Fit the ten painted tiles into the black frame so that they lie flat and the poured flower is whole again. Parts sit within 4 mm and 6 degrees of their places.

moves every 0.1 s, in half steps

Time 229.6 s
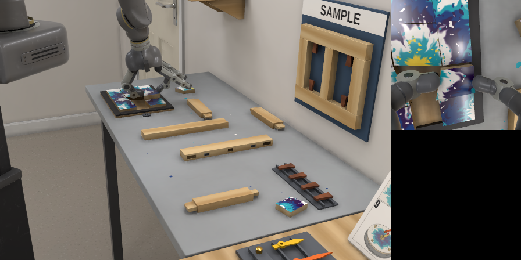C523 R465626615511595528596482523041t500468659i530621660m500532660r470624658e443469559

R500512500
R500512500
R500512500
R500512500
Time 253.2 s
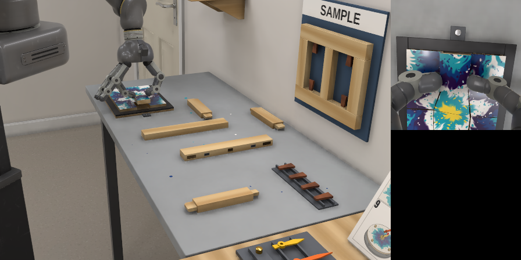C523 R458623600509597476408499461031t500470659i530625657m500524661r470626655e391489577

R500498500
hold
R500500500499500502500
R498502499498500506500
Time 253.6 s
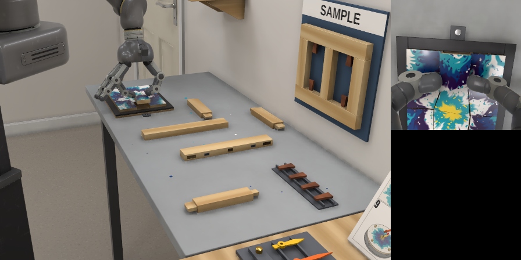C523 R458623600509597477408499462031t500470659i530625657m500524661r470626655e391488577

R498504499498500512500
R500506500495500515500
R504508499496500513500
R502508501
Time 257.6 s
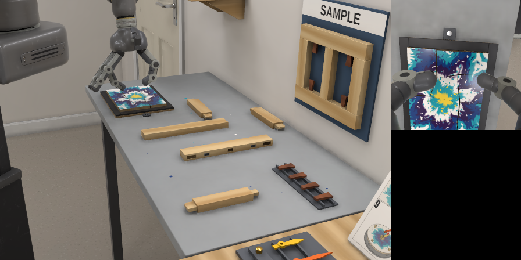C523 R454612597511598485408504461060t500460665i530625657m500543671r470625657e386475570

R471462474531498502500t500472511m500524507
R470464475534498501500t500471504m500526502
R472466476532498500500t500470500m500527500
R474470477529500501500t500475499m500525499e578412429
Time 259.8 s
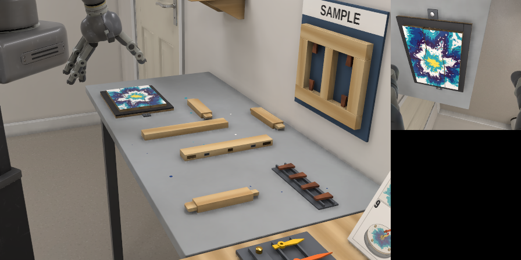C523 R440595586510595528409520465152t500407676i530625657m500591678r470625657e404438539

done
